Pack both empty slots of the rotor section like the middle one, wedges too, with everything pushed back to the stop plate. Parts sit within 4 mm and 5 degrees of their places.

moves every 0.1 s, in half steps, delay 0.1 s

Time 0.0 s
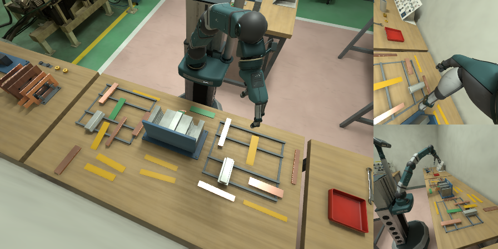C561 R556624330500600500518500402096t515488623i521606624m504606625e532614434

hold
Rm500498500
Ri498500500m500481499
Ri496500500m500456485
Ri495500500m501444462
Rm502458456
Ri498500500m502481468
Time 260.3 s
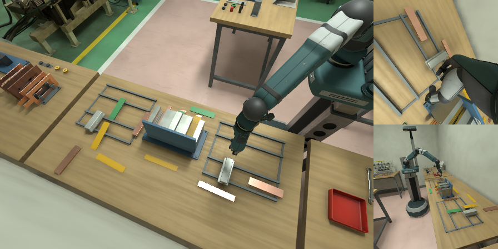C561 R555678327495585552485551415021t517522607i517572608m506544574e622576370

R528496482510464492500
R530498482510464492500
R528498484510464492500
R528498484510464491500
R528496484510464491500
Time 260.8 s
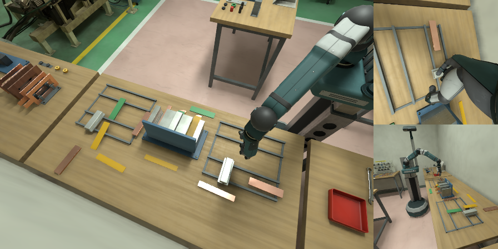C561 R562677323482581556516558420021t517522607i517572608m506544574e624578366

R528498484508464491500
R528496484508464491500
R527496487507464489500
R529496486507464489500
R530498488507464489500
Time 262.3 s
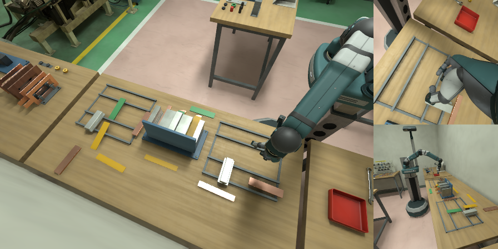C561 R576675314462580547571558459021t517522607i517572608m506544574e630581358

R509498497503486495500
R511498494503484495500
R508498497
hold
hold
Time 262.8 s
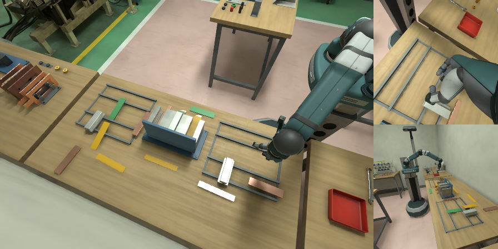C561 R578675314460580544575556466021t517522607i517572608m506544574e630581357

R500500500
B502500501
B506500502
B512500504
B519500506
B526500508
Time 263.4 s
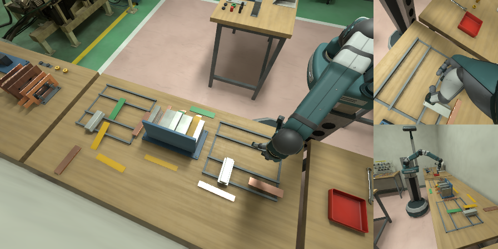C561 R576675314460580544575556466021t517522607i517572608m506544574e628581358

B532500510
B538500513
B543501515
B549501516
B554501516
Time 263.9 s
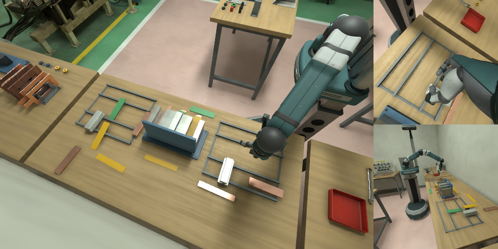C561 R564675316458580543577556469021t517522607i517572608m506544574e614581361

B559501517
B563501520
R502500499 B567501521
B570502522
B573502523
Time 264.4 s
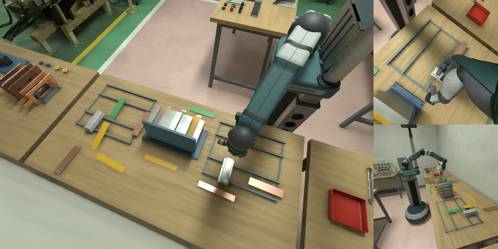C561 R542675318456580540579556474021t517522607i517572608m506544574e589581367

B574502522
B576502522
R498500501 B577502523
B578502523
B578502523
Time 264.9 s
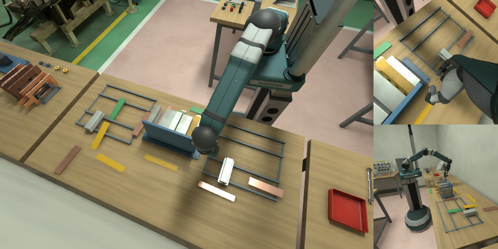C561 R514675318452580536580556481021t517522607i517572608m506544574e557581371

B577502523
B575502523
B573502523
B571501521
B569501520
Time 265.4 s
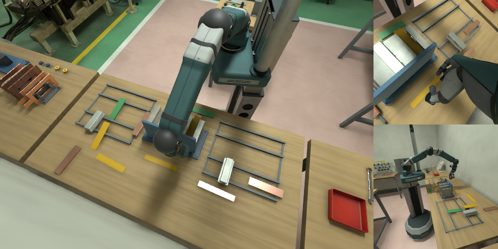C561 R486675317450580532582556488021t517522607i517572608m506544574e524581373

B565501520
B560501520
B555501517
R500500500 B551501516
R498500501 B546501514
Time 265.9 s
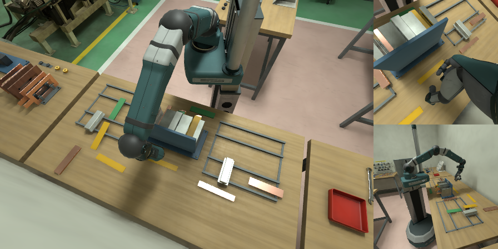C561 R462675313448580528582556493021t517522607i517572608m506544574e496581372

B540501512
B534501510
B528500508
B521500505
B514500504
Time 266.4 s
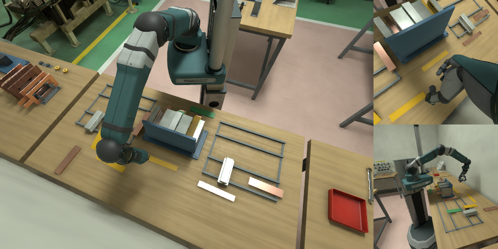C561 R447675311446580526583556497021t517522607i517572608m506544574e479581371

B508500504
hold
hold
hold
R509506501501492497500 B500500500
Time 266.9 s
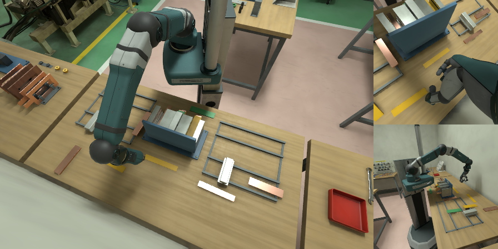C561 R444675310446580526583556498021t517522607i517572608m506544574e475581370

R517514501504482494500
R526522502508474491500
R530526503510468491500
R532528502509466489500
R532526502511464488500
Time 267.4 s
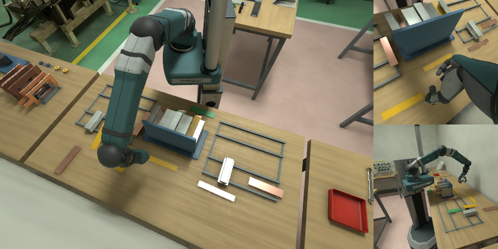C561 R449679310446582520584552514021t517522607i517572608m506544574e477584368

R533528504511466488500
R533528504510466486500
R533528504510466486500
R533528504510466486500
R532530506510466486500
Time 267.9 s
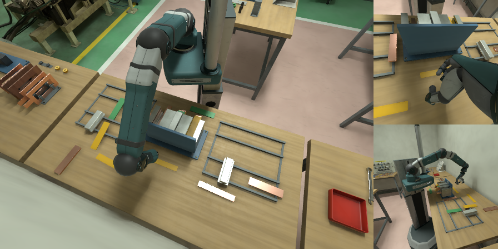C561 R458686310451587512580539545021t517522607i517572608m506544574e481590365

R532528506510466484500
R531528504510466484500
R531528504510468484500
R532530506511468484500
R530528507511468482500
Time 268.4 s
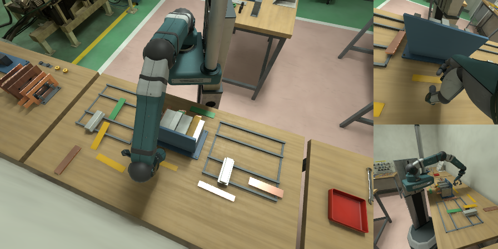C561 R466694311461592506567524570021t517522607i517572608m506544574e485597362

R530528507511468482500
R529528505509470482500
R527528506509472482500
R525526506509474482500
R518518504506480487500
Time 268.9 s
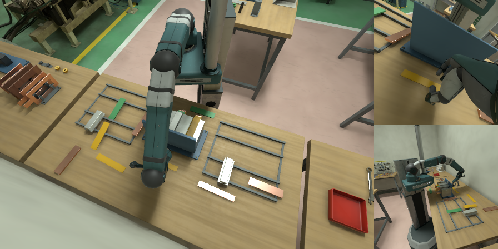C561 R475701313475597506548507587021t517522607i517572608m506544574e489605359

R511510503504488492500
R505506503
R503502501501498497500
hold
R500500500500500500500
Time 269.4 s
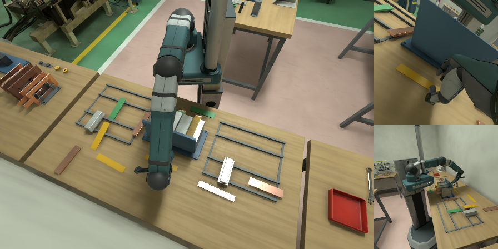C561 R478704313481598507539501592021t517522607i517572608m506544574e490609359

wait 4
R498498501
hold
hold
hold
R499524503502500499500
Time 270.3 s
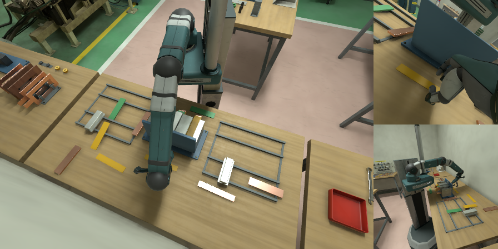C561 R478704313481598507539501592021t517522607i517572608m506544574e490609359

R499548503504500499500
R499552503
R500538500
R501520502
hold
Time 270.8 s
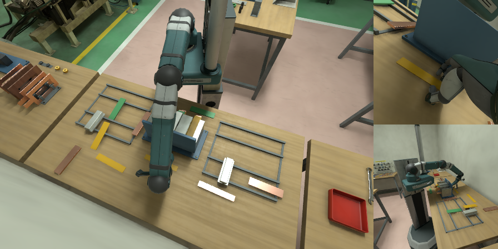C561 R477713314481598509539499592021t517522607i517572608m506544574e490618358

hold
R500504500498500501500
hold
R501504502498500501500
Ri499501500
